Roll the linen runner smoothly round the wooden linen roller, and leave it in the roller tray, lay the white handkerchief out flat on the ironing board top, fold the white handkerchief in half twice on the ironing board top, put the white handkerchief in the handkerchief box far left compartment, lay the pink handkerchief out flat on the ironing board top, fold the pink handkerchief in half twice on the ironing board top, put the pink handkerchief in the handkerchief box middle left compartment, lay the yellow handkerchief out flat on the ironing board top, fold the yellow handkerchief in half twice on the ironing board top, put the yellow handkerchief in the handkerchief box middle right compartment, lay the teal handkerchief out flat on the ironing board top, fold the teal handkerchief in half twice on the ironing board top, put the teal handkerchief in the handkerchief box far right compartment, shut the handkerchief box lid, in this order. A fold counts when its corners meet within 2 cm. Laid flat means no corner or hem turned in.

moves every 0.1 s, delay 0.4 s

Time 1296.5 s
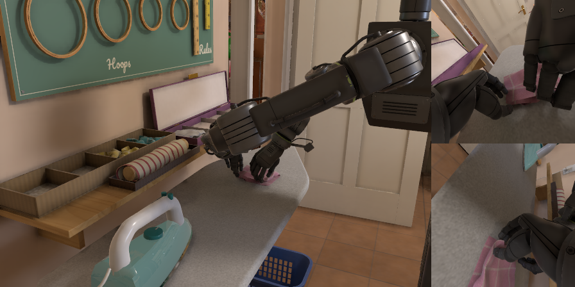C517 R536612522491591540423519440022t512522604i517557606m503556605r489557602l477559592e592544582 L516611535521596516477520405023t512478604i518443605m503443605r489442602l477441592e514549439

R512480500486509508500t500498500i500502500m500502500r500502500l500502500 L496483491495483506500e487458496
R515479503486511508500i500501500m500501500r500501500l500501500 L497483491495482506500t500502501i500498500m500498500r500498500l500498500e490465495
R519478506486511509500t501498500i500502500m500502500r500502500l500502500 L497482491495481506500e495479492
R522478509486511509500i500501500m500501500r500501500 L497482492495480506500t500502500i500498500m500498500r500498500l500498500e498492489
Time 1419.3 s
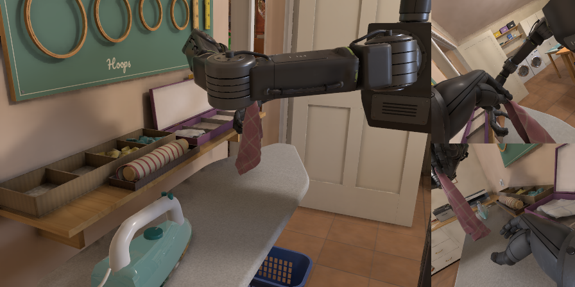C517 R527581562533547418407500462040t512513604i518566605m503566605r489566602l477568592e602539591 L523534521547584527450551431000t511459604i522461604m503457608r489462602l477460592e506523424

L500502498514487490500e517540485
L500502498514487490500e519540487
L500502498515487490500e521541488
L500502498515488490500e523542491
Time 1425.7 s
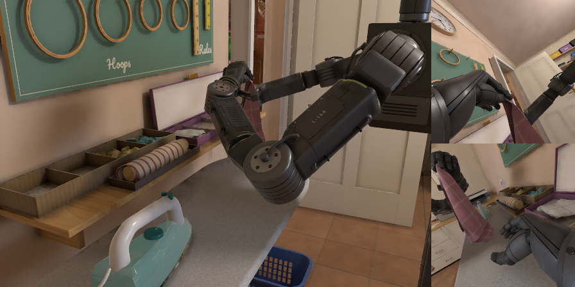C517 R527581562533547418407500462040t512513604i518566605m503566605r489566602l477568592e602539591 L522534521544536582503591458000t511458604i522461604m503456608r489462602l477460592e526563411

hold
hold
hold
hold
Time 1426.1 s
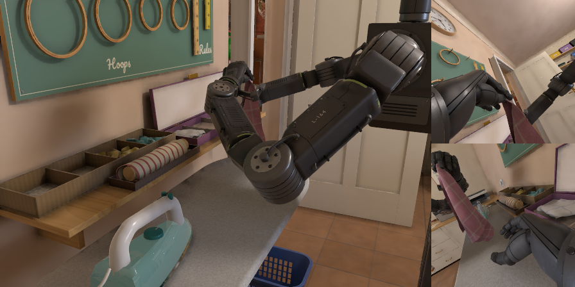C517 R527581562533547418407500462040t512513604i518566605m503566605r489566602l477568592e602539591 L522534521544536582503591458000t510457603i522461604m503456608r489462602l477460592e526563411

hold
hold
hold
hold
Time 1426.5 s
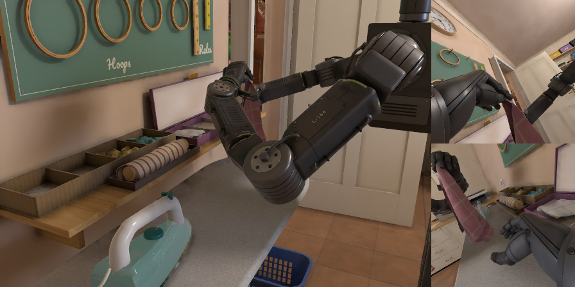C517 R527581562533547418407500462040t512513604i518566605m503566605r489566602l477568592e602539591 L522534521544536582503591458000t510457603i522461604m503456608r489462602l477460592e526563411

hold
R508500495505498503500 L499500500500501500500
R515499490511496506500i500499500l500499500 L498499501500503500500
R520498486515494509500 L497499502500504500500
R522497484517493511500m500499500r500499500 L498500502500505500500
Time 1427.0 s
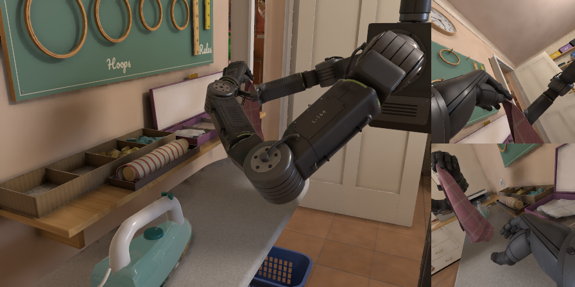C517 R527581562533547418407500462040t512513604i518566605m503566605r489566602l477568592e602539591 L522534521544536582503591458000t510457603i522461604m503456608r489462602l477460592e526563411

R521496483518493512500t500501500 L498501503500504500500
R521495483518493512500 L497502503500504500500
R520495483518493511500e522480511 L497502503500504500500
R520495483518493511500 L497501502500505501500
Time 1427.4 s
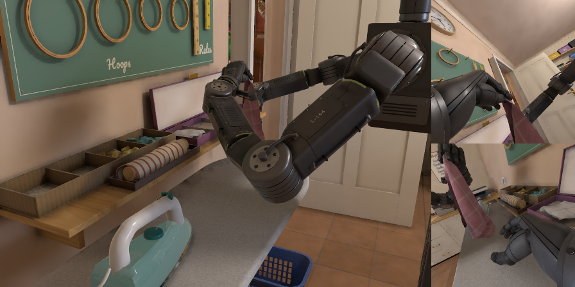C517 R530581560533555423409499460040t512513604i518565605m503566605r489566602l477567592e606537593 L521534521546536581502591458000t511457603i522461604m503455608r489462602l477460592e526563412

R518496483518493511500 L497500503500505501500
R517496483518493511500t500501500l500499500 L497500503500505501500
R516497483518493511500i500499500 L498500503500504500500
R516497484518493511500r500499500 L497500503500504500500
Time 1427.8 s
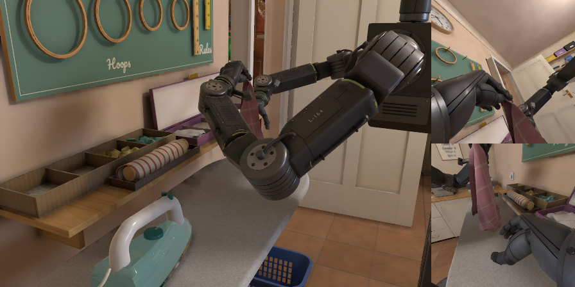C517 R536580556531572438412496453039t512514604i518565605m503565605r489565602l477567592e614532597 L520534522550536579501591458000t510457603i521462604m503455608r489462602l477460592e525563415

R515497484518493511500m500499500 L498500503500504500500
R513497484518493511500 L498500503500505500500
R511497485518493512500 L498501503500505500500
R510497485517492512500e503484502 L497501502500505500500
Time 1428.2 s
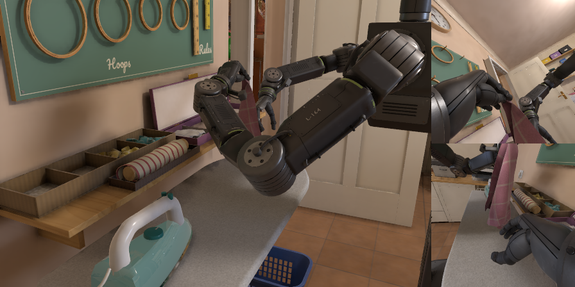C517 R541580551525586455416497446038t512514604i518565605m503565605r489565602l477566592e619526600 L519534523554537576498591458000t510457603i521462604m503455609r489462602l477460592e523562419

R508497485515491513500 L497501502500504500500
R507496485512490514500 L498500502500505500500m501513493
R506496485510489514500 L498500502500505500500
R505497485509489515500 L498500503500505500500
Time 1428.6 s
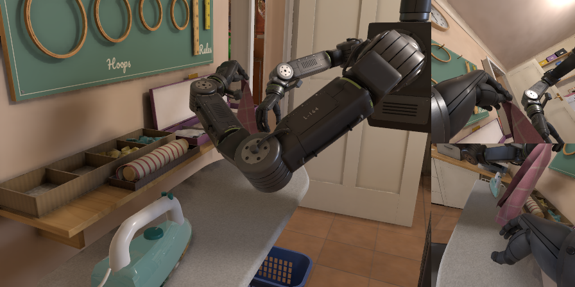C517 R545579548517595475421498439037t512515604i518564605m503564605r489564602l477566592e622522601 L519534524558537573496591458000t510457603i521462604m503455609r489462602l477460592e522562422

R505497484509489515500 L498501503500505501500e498500514
R504497483508489515500 L498500503500505501500t504484493e500501516
R503496481508489515500 L498500503500505500500e500502517
R501496480508488515500 L498500503500505500500e500501517
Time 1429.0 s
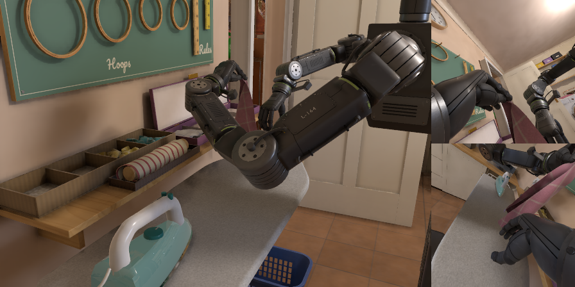C517 R547578544505599490427497431037t512515604i518564605m503564605r489564602l477566592e623519601 L518534525561536570494591458000t511456603i521463604m504454609r489462602l477460592e521562425

R500497479508488516500 L498500504500505500500e499500517
R499497479508488516500 L498500504500505500500
R498497480508489516500 L498500504500505500500
R497497480508489515500 L498500503500505500500
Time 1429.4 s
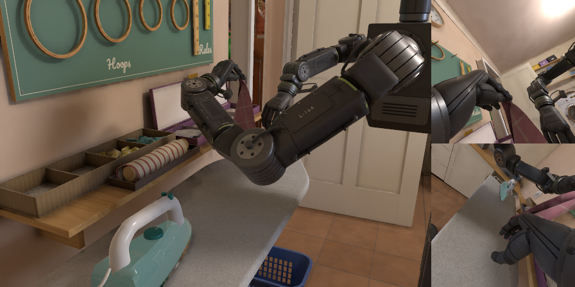C517 R547577538488599500438492422037t512515604i518564605m503564605r489564602l477566592e623519601 L517534526565537566491591459000t510455603i521463604m504453609r489462602l477460592e521562430

R497498480508489515500 L498501502500506500500
R496500480508489515500 L498501502500506500500
R496501481509489516500 L499501501500506500500
R495501482509489516500 L499501501500505501500
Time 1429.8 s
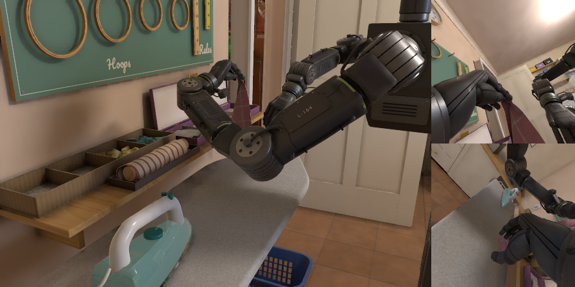C517 R546576533473596505448490415037t512515604i518564605m503564605r489564602l477566592e622520601 L516534527568537563489591459000t510455603i521463604m504453609r489462602l477460592e521562434

R494501482508489516500 L499501501
R492501482506490516500
R489503483505490517500 L499500500
R487504483505491517500
